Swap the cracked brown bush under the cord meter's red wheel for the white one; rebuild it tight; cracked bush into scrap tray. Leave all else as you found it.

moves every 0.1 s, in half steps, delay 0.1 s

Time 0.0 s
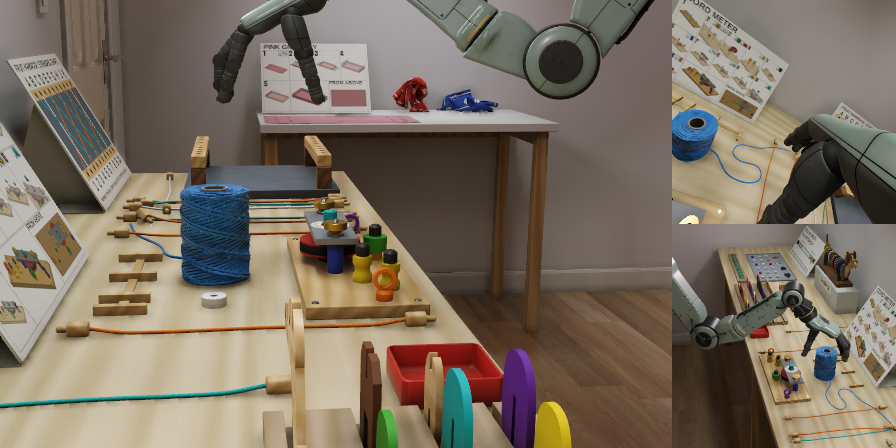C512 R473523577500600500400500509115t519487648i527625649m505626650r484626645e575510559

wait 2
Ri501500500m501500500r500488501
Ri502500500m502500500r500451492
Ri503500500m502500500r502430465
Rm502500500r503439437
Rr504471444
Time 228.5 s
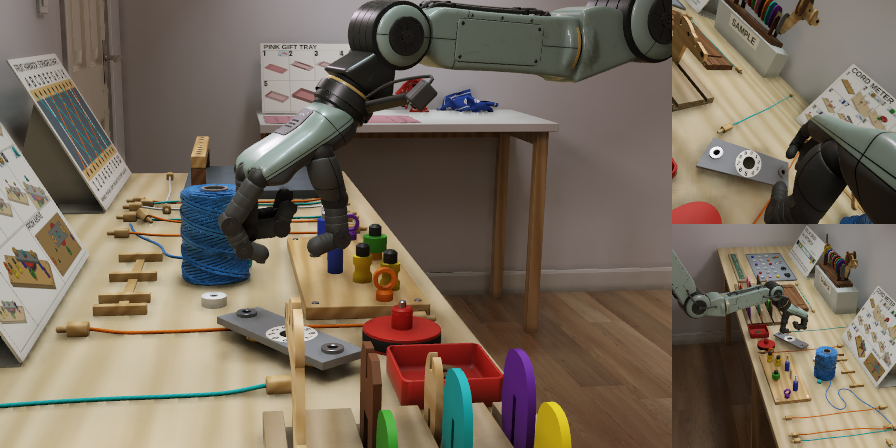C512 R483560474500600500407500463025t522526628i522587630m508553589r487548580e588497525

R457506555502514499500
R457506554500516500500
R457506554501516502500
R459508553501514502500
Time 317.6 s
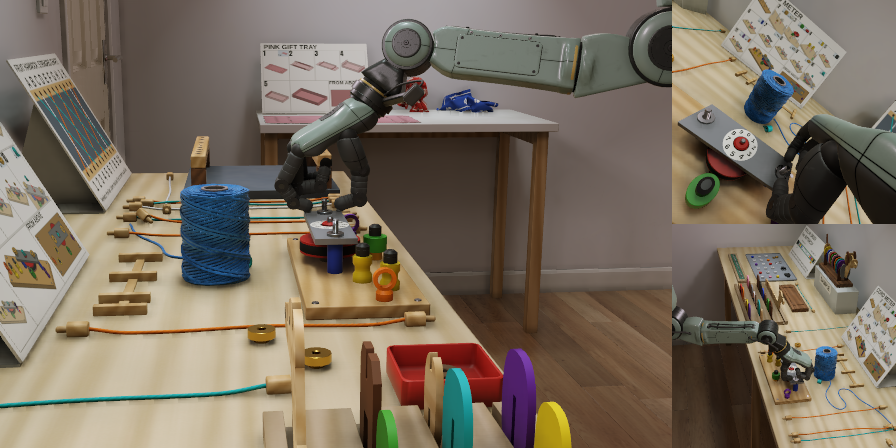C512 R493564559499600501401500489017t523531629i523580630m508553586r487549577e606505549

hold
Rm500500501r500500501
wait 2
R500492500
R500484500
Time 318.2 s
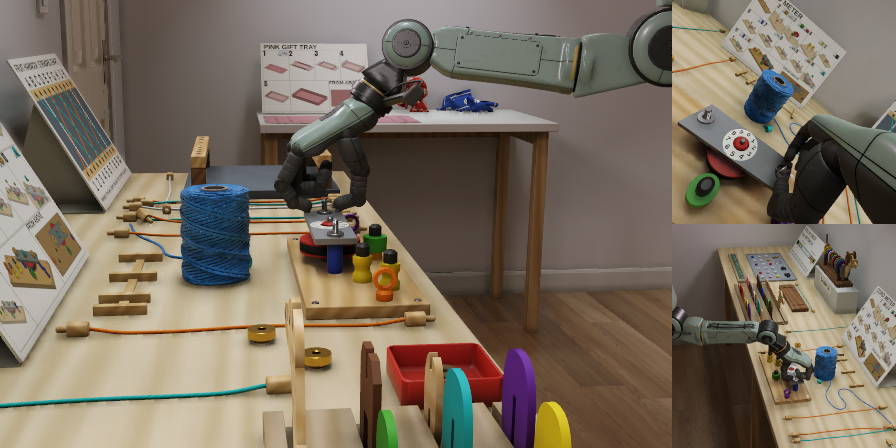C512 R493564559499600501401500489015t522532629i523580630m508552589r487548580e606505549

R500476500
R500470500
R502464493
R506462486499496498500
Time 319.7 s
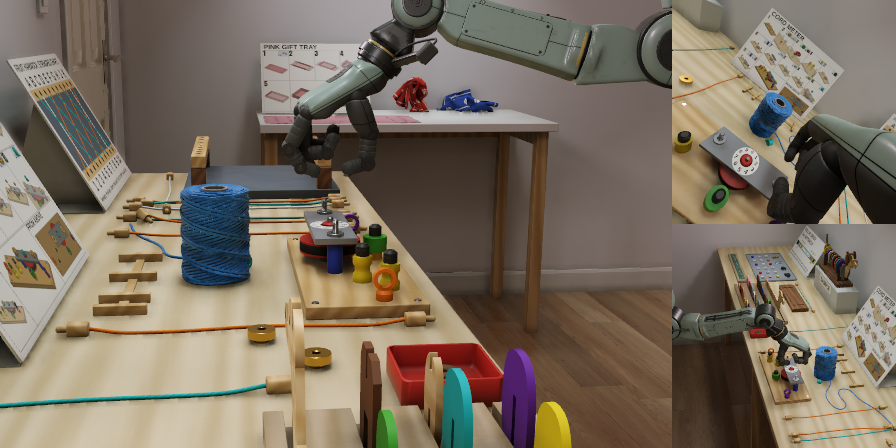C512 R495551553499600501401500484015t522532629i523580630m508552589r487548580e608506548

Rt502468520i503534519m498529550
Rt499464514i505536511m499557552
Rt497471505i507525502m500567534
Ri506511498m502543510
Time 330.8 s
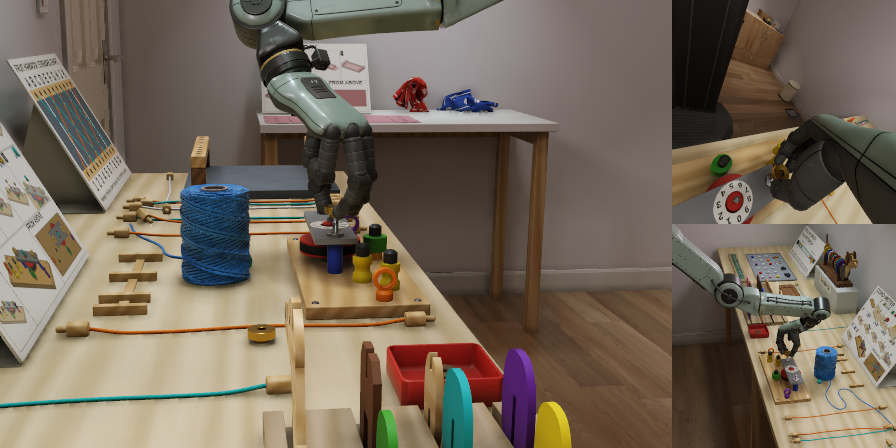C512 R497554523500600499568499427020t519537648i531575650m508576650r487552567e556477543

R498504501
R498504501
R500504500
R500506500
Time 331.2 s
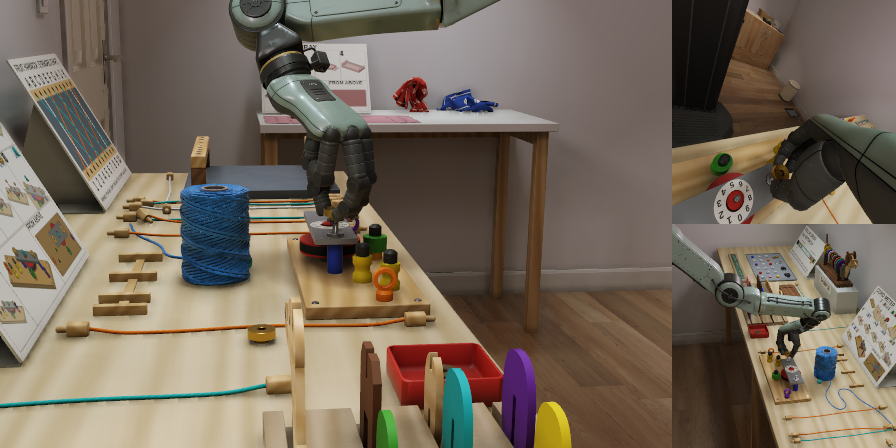C512 R497555523500600499568499427020t519537648i531575650m508576650r487552567e555477543

R500506500
R500506500
R500506500
R500504500
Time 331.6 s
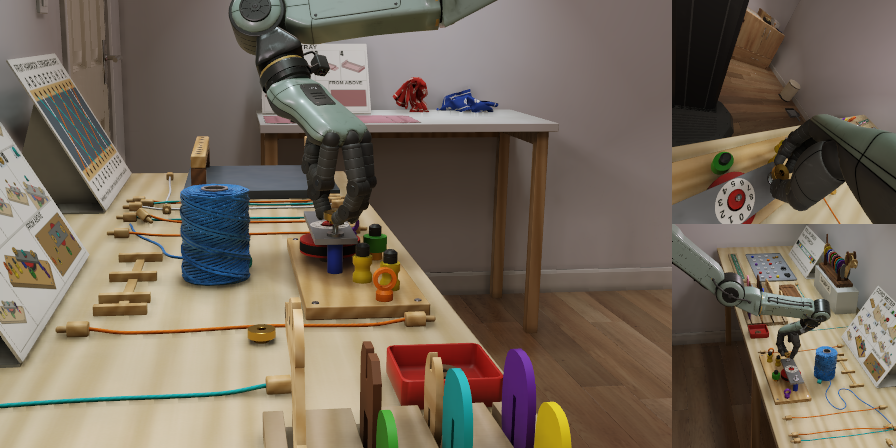C512 R497556523500600499568499427020t520536648i531575650m508576650r487552567e555476543

R500502500
hold
hold
R500502500
hold
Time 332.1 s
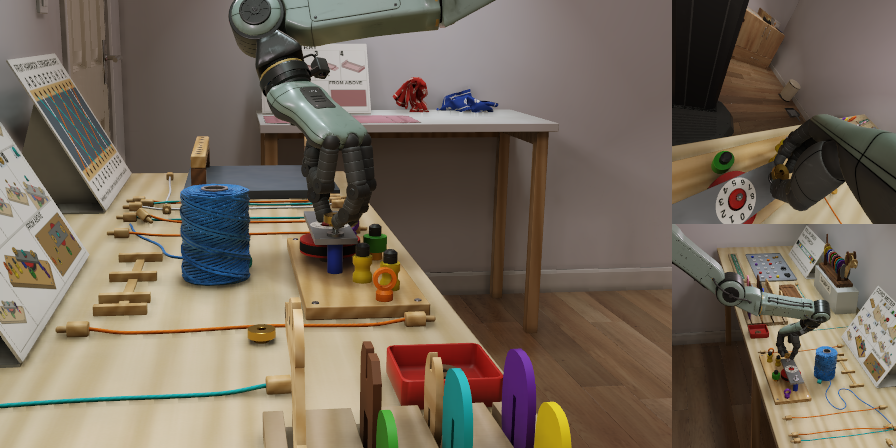C512 R497557523500600499568499427020t520537648i531575650m508576650r487552567e555476543

R500504500
R502506499
R501506498
hold
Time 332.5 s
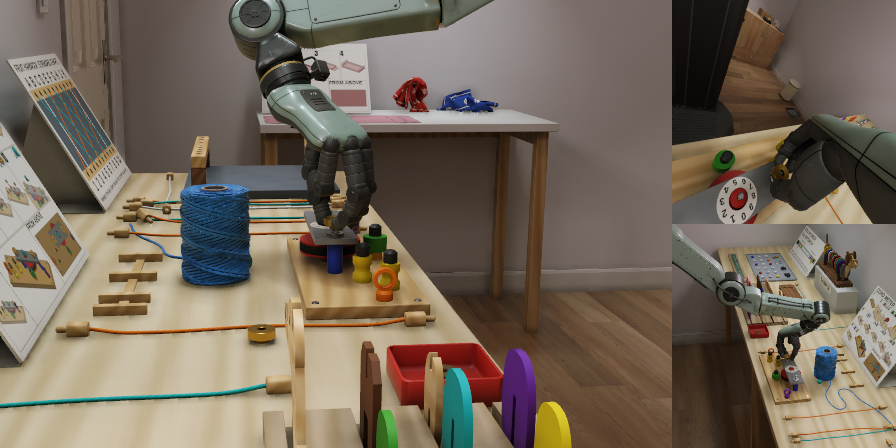C512 R497558523500600499568499427020t520536648i531575649m508575649r487552567e554476543

hold
R499504498500512500500t502521494i498490497m500490496
R499504498500526500500t502523492i498489496m500489495
R502504499500540500500
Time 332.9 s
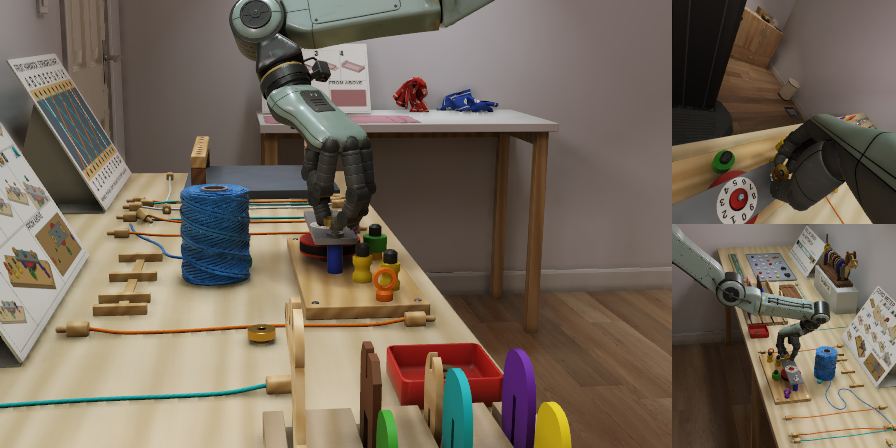C512 R497558523500600499565499424019t520536648i531575649m508574649r487552567e555476544

R500504500500554500500t502524492
R499504498500566500500
R499504498501576502500
R499504498501582502500
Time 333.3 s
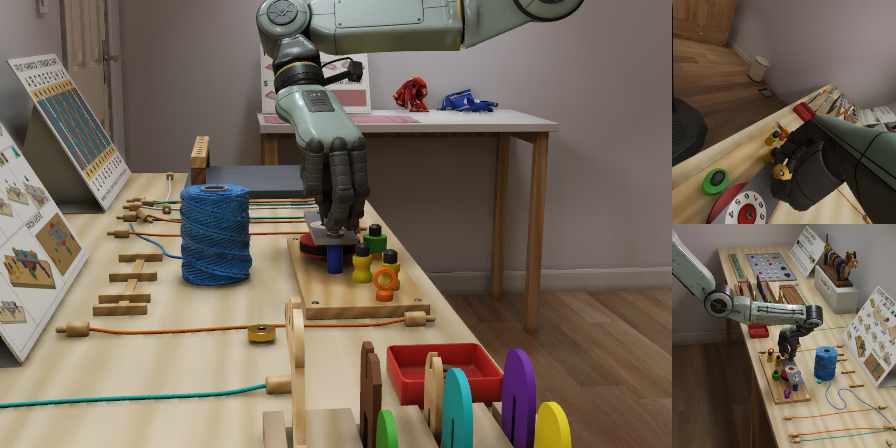C512 R497558523500600500532500405019t519536648i531574649m508574649r487552567e566487547

R499504498500584500500
R499504498498584501500
R499504498499580502500
R499504498501576502500
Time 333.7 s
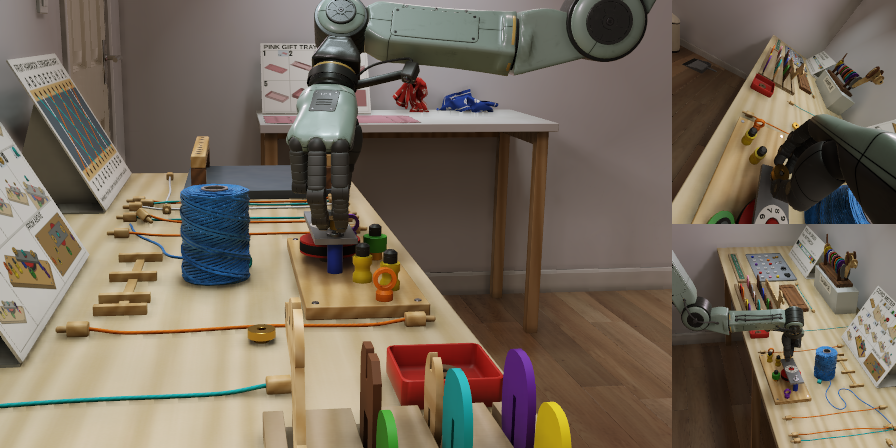C512 R497558523500600500469500405019t519536648i531574649m508574648r487552567e586499547

R499504498501572502500
R499504496501568502500
R499504498501564502500
R499504498501560502500t505524493
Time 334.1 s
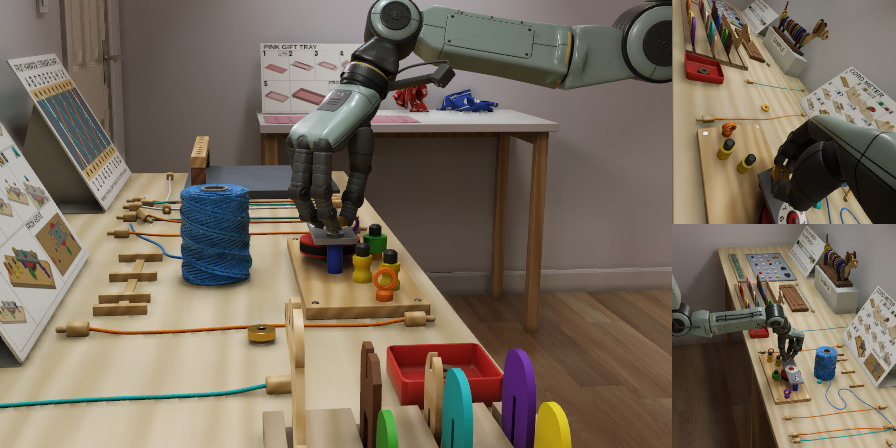C512 R497558523500600500424500435019t518536648i531574649m508574648r487552567e602504545

R498504499500556500500
R499504498500554500500
R499504498501554502500
R499504498501554502500
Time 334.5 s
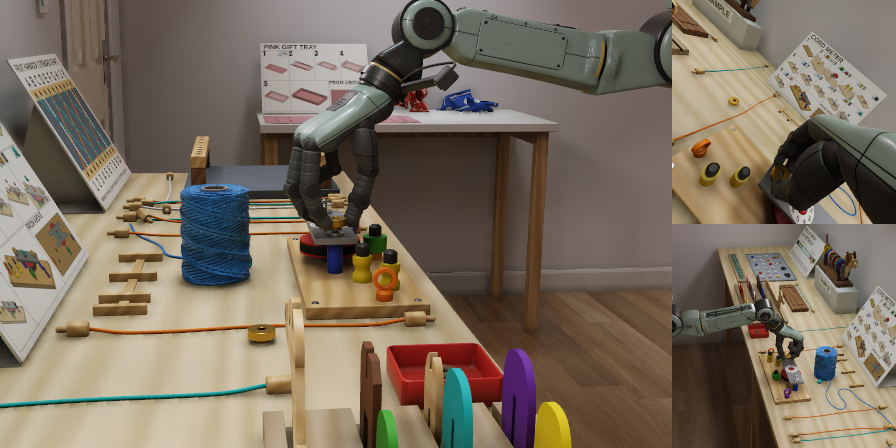C512 R497558523500600500404500474019t519536649i531574649m508574648r487552567e610506543

R499504498500554500500
R498504499500556500500
R498504499502558499500
R498504499502558499500
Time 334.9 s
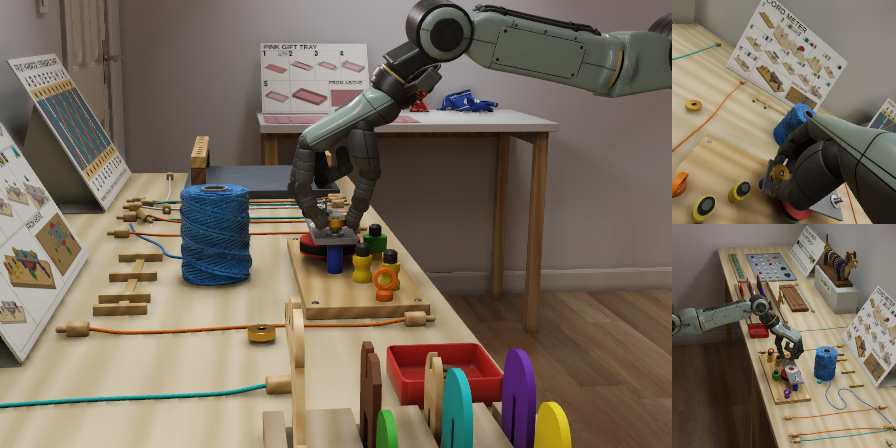C512 R497558523500600500400500510019t519536649i531574649m508574648r487552567e612506541

R498504499500558500500
R498504499500562500500
R498504499502568499500
R498504499502572499500
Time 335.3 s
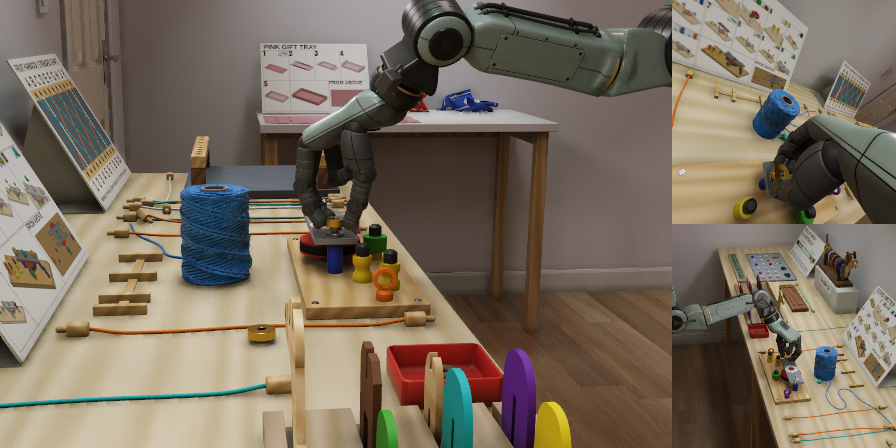C512 R497558523500600500418500557018t519536649i531574649m508574648r487552567e606505537

R498504499502576499500
R498504499502580499500
R498504499499582498500
R498504501499582498500
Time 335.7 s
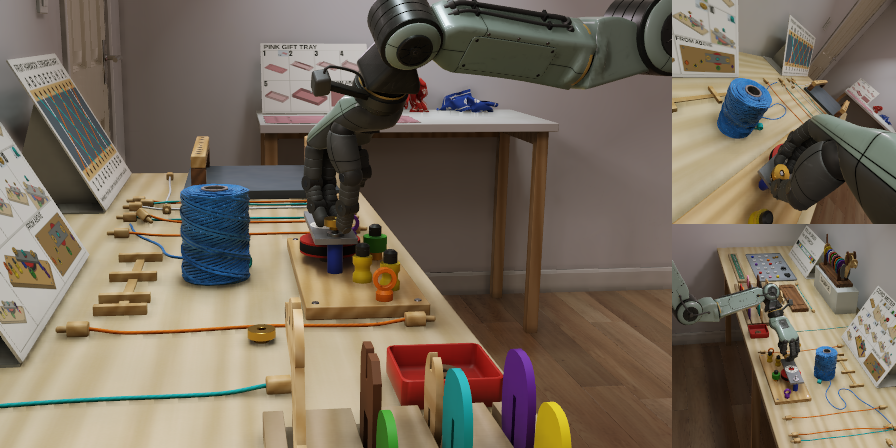C512 R497558523500600500463499593018t519537649i531574649m508574648r487552567e592500529

R498504501501582498500
R498504501501582498500
R498504501499578498500
R498504501499570498500t506524492i497488496m500490496
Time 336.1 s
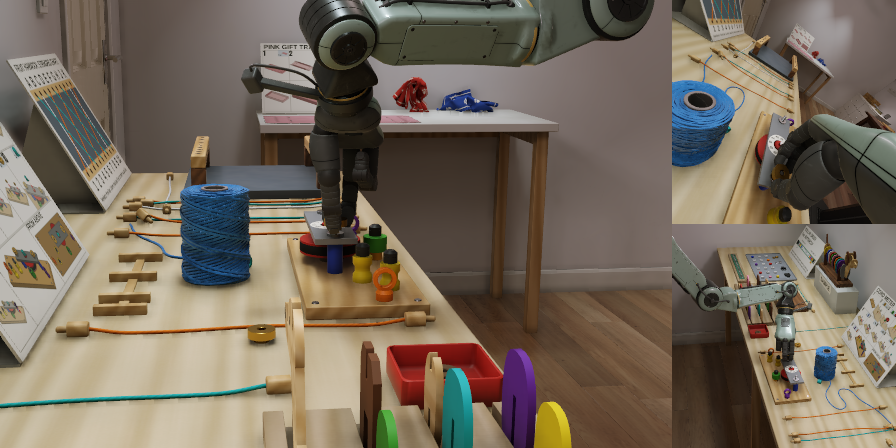C512 R497558523500600500525500597018t519537648i531574649m508574648r487552567e573489523

R498504501499560498500
R499504502499546498500
R501504502500532500500
R501504502500518500500
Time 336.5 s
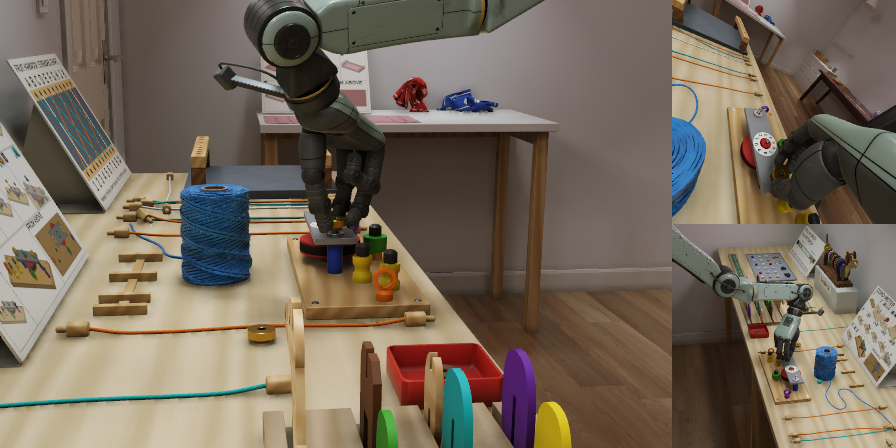C512 R497558523501600500565499576018t520537648i531574649m508574648r487552567e559477522

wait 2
Rt503518495i498491498m500493498
Rt501506498i499497499m500498499
Rt500499500i500500499m500501500
Ri500501500
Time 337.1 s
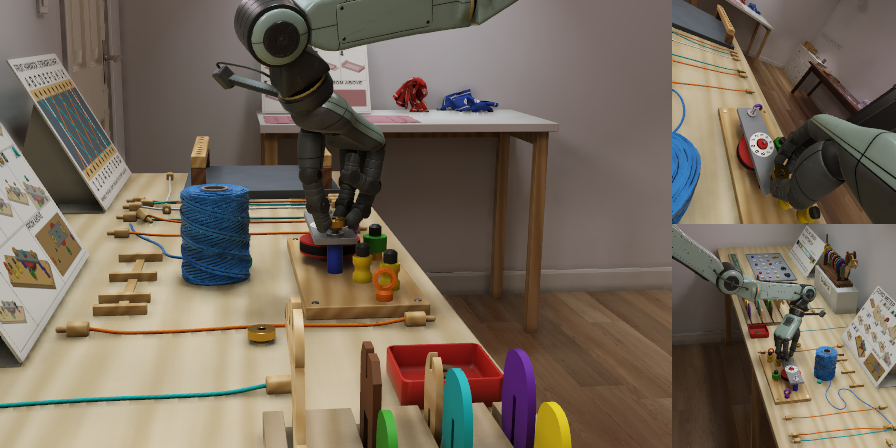C512 R497558523500600500570499571019t520536649i531575649m508574649r487552567e557475522

Ri500501500m500501500
Rt501500500i500501500m500501500
Rt500498500i500503500m500503500
Rt500493499i500508500m500508500r500498504
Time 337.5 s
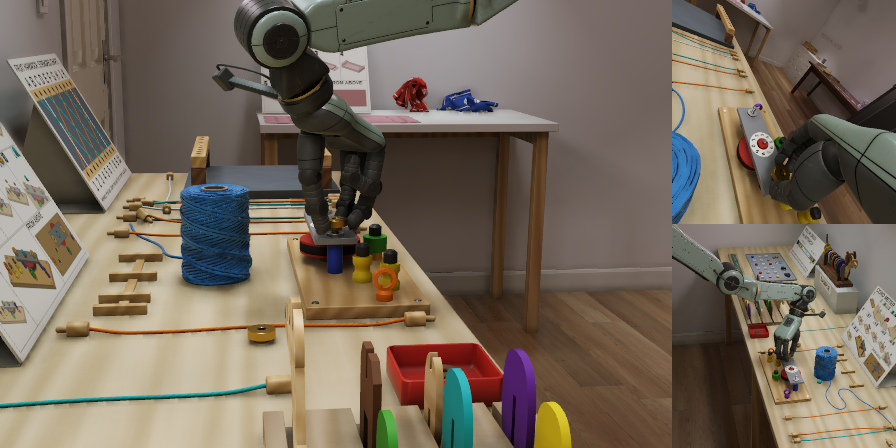C512 R497558523501600500570499571024t520534649i531577649m508576649r487552567e557475522

Ri500507501m500509501r500497507
Rt500496500i500504501m500505501r500497509
R499500498500498500500r500498507
R499500498500488500500r500499505
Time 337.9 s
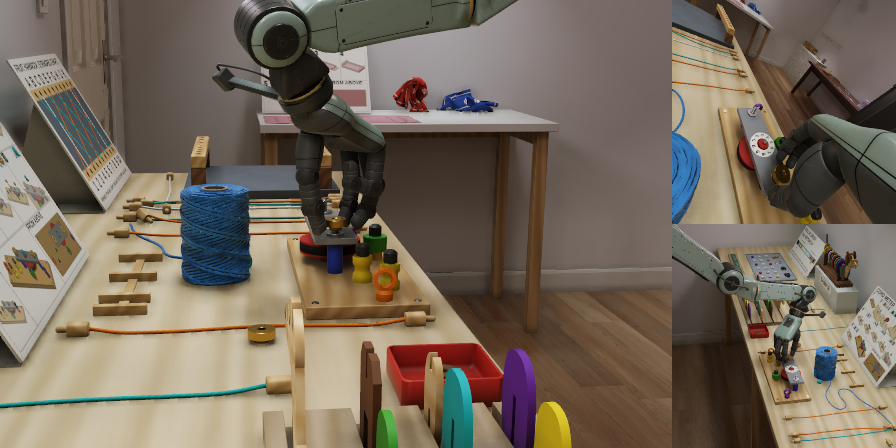C512 R497559523501600500570499571038t520528648i531584650m508584649r487549575e557475522

R500500500500472500500t500501500r500500503
R501502502500456500500r500500502
R500500500500444500500
R502500499500432500500r500500501
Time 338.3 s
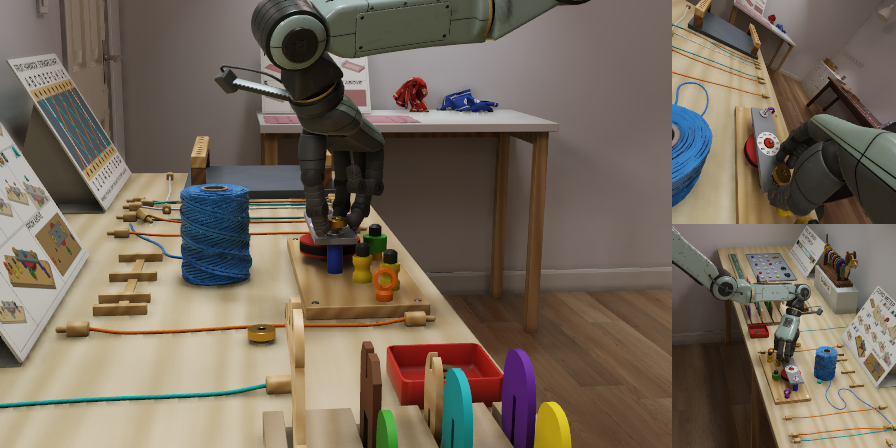C512 R497559523501600500550500587037t520528649i531584650m508584650r487548579e563480522

R502502499501424502500
R502502499501420502500
R501500502501418502500
R500500500501418502500
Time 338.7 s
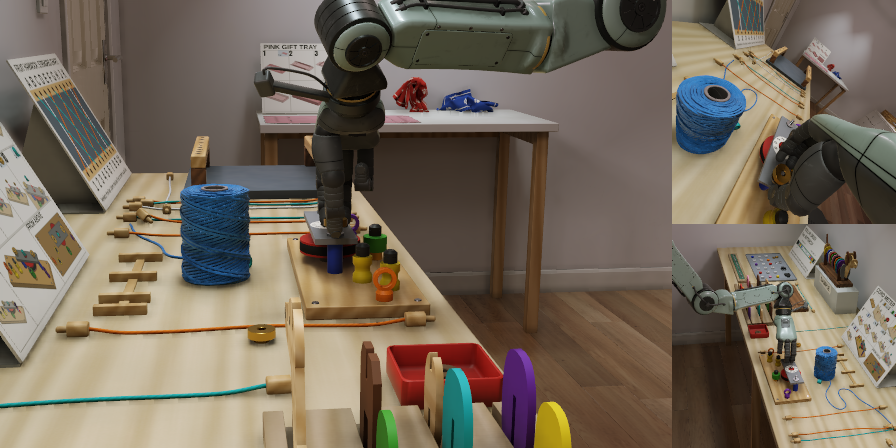C512 R497558523501600500493500600036t520528649i531584650m508584650r487548580e580493524

R500502500501420502500
R500502500501420502500
R500500500499422502500
R500500500499430502500
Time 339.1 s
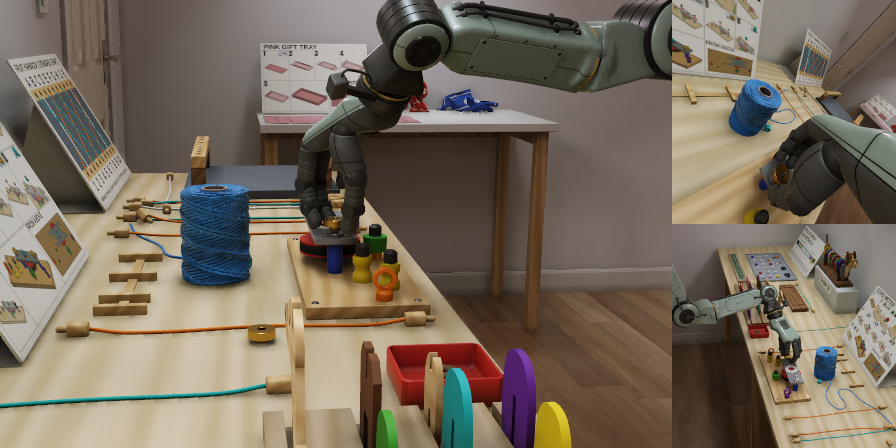C512 R497559523501600501436500577036t520528649i531584650m508584650r487548580e598502532

R501502502499434502500
R500502500498436501500
R500500500498442501500
R500500500499444502500
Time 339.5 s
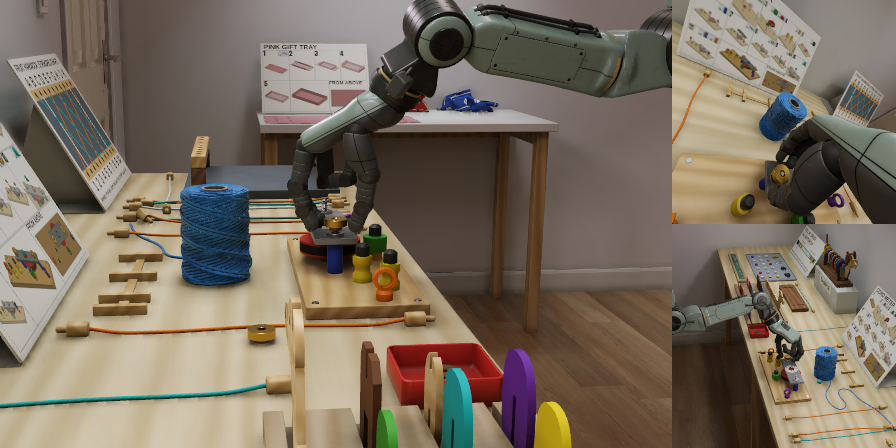C512 R497558523501600501407500536036t520528649i531584650m508584650r487548580e608506538

R500500500499446502500
R500502500498446501500
R498500501498446501500
R500500500498448501500
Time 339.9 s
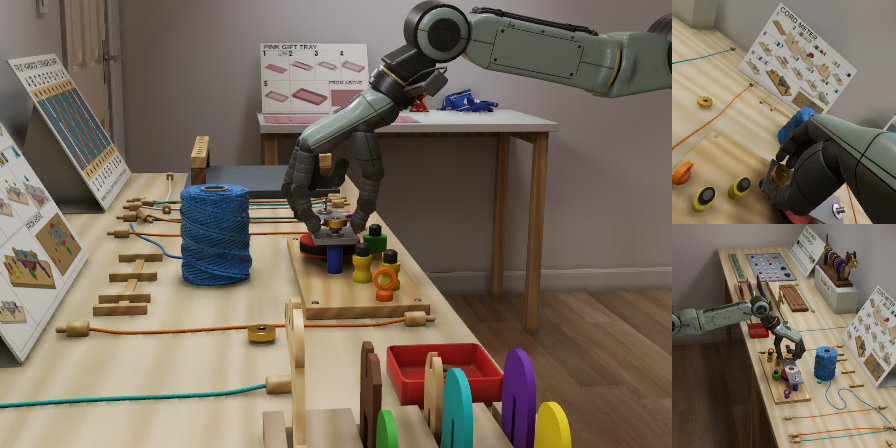C512 R497559523500600501400500494036t520528649i531584650m508584650r487548580e612507541

R500500500498446501500
R500500500500444500500
R500500500499444498500
R498500501498444499500
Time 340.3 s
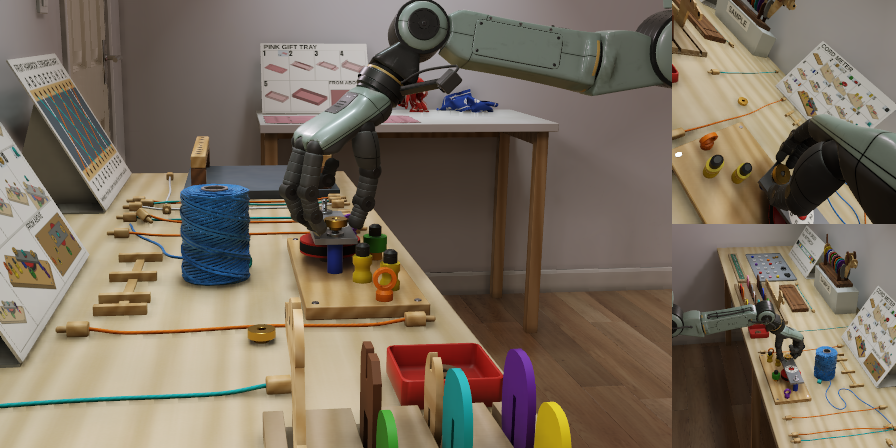C512 R497559523499600501412500453036t520528649i531584650m508584650r487548580e609506543

R498500501498442499500
R500502500499434498500
R500502500499428498500
R499500502499426498500
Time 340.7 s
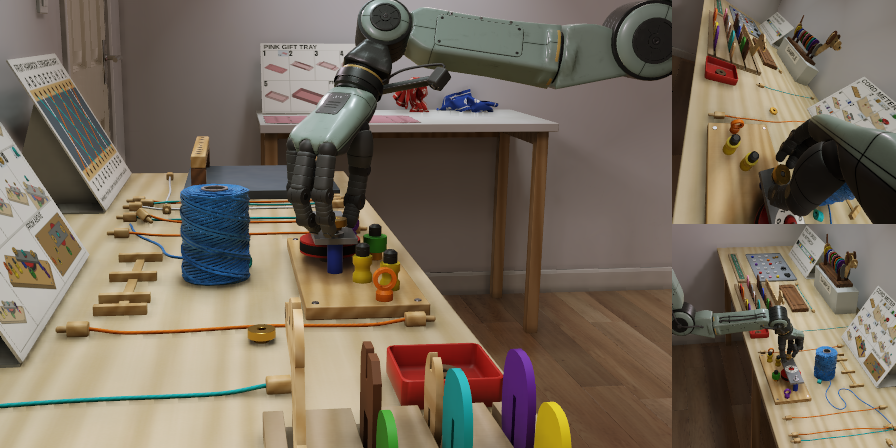C512 R497559523499600500444500417036t520528649i531584650m508584650r487548580e598503546

R500500500499424498500
R500500500499420498500
R500498500499418498500
R500498500501420498500
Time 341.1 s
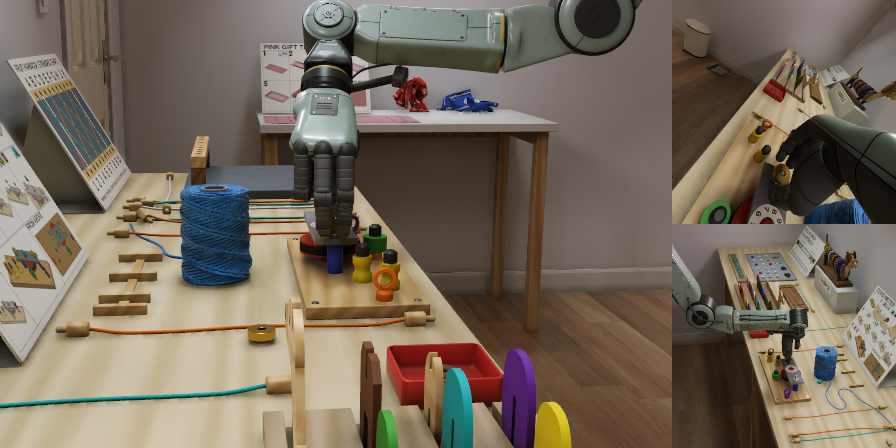C512 R497559523499600499501500400036t520528649i531584650m508584650r487548580e580495548

R500498500501422498500
R500498500501428498500
R500498500501438498500
R502498499501454498500
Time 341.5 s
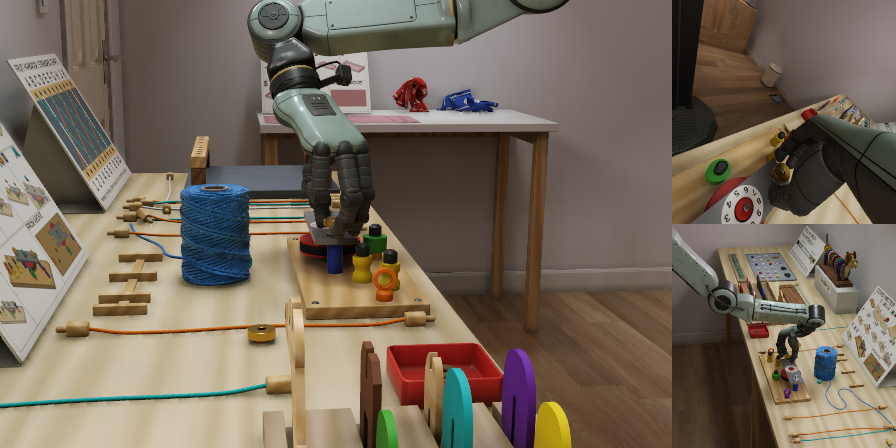C512 R497559523499600499555500417036t520528649i531584650m508584650r487548580e561482546

R500498500501468498500
R500498500500484500500
R500498500500496500500
hold
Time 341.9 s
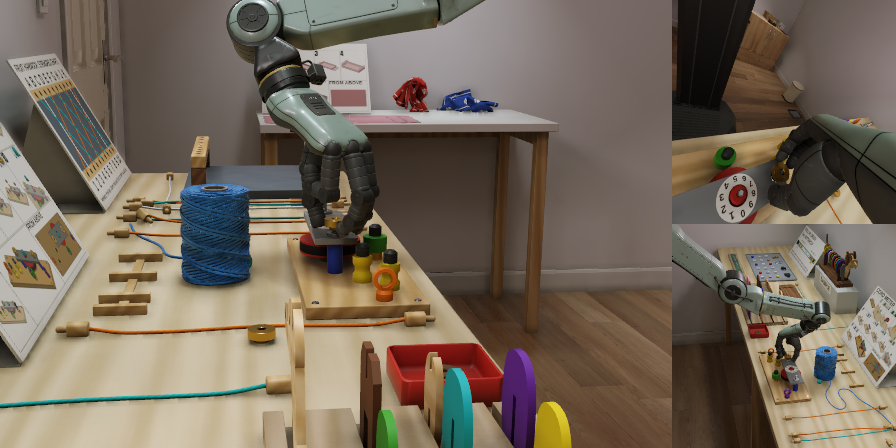C512 R497559523500600499571499430036t520528649i531584650m508584650r487548580e553474543

hold
Rt500502500i500497500m500499500
Rt500505500i500494500m500495500
Rt500508500m500492500
Rt500506500i500494500m500494500
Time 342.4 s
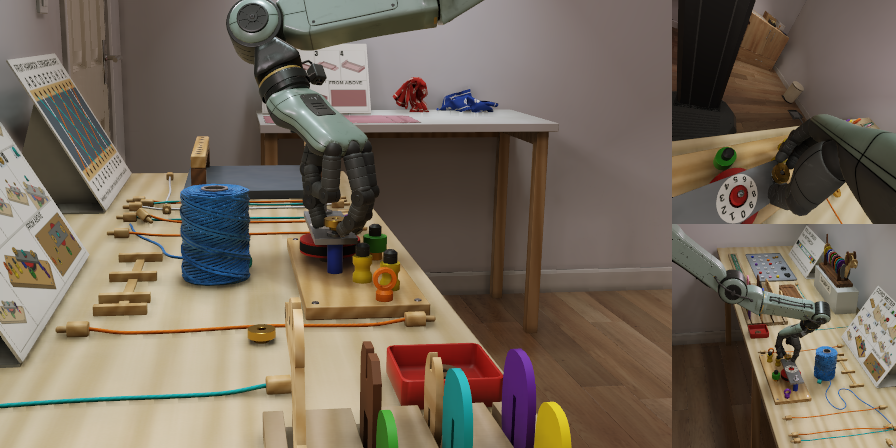C512 R497559523500600499571499429033t520530649i531581650m508583650r487548580e553474543

Ri500494500m500496500
Rt499500500i500499500m501500500
Rt501510497i499495498m500496498r500500498
Rt502519494i498492497m500492497r500500496
Rt502525492i498488496m499490496
